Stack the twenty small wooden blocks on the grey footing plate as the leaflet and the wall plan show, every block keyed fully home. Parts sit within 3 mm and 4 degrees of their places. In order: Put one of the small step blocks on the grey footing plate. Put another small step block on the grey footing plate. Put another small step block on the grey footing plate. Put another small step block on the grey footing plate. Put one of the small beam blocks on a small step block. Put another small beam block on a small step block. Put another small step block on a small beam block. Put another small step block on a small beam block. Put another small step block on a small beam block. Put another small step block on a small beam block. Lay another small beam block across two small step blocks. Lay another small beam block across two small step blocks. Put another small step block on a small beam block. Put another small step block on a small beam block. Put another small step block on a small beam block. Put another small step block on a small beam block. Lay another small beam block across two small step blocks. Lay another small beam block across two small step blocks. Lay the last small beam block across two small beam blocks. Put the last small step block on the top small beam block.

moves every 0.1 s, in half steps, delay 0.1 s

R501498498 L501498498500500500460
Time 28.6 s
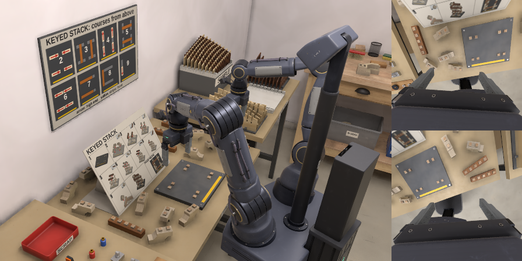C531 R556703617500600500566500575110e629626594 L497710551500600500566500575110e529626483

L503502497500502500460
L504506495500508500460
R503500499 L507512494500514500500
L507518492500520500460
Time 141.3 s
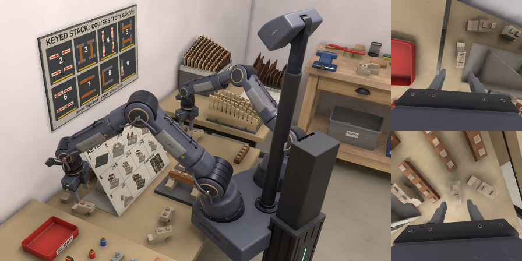C531 R505753671500600500579500561050e562657632 L410743531507598519529480594054e470638511

R501510496 L480542529
R501508498 L484534524
R500506500 L488528519
R502504501 L493518512
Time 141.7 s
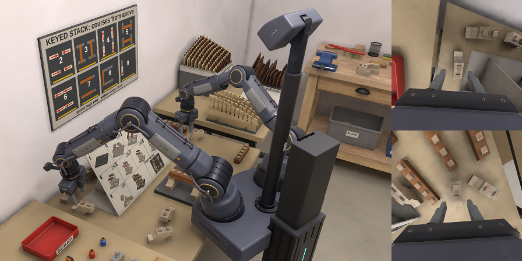C531 R505755670500600500579500561050e562658632 L406751536507598519529480594054e464646516

L497510507
hold
L502500501
L502498501502500501500
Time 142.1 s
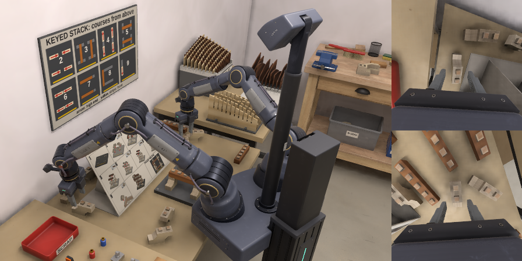C531 R505756670500600500579500561050e562658632 L404754538506598519529480594054e462648517

hold
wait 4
L504496500
hold
hold
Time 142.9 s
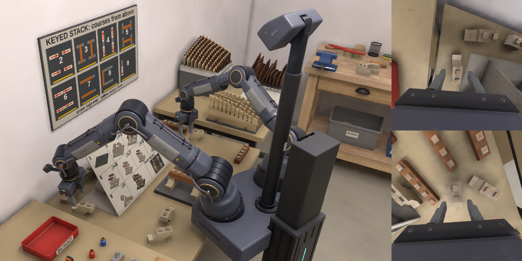C531 R505756670500600500579500561050e562658632 L404754538506598520529479593054e462648517

hold
R503502499
R504504500
R504508500
R503510499
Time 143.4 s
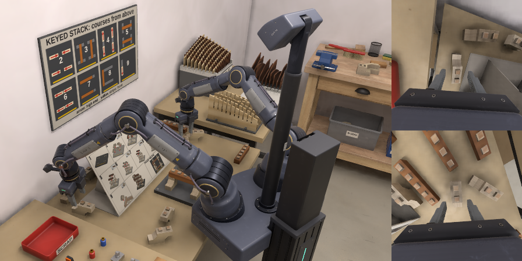C531 R505757670500600500579500561050e562658632 L405754538506598520529479593054e462648517

R503510499
R504510500
R504510500
R503510499
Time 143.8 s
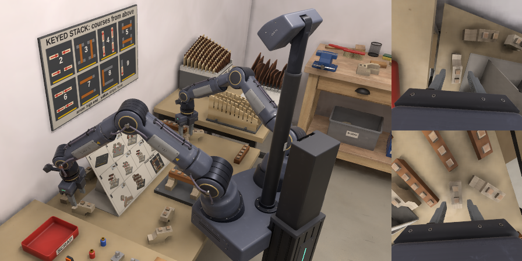C531 R505759670500600500579500561050e561660633 L405754538506598520529479593054e462648517

R503510499
R502510501
R502510501
R503508499
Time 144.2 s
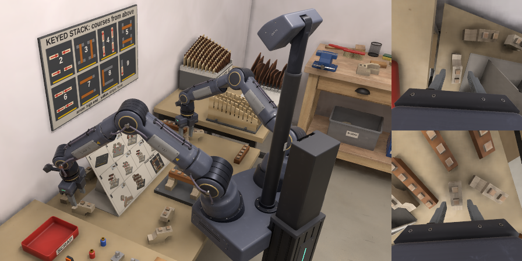C531 R505762670500600500579500561050e560661633 L405754538506598520529479593054e462648517

R503508499
R503510499
R502510501
R504510501
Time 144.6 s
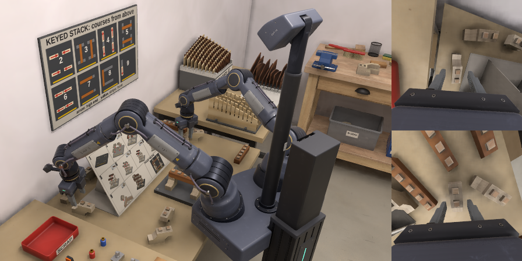C531 R505764670500600500579500562050e560662634 L405754538506598520529479593054e462648517

R503510499
R503510499
R503510499
R503510499
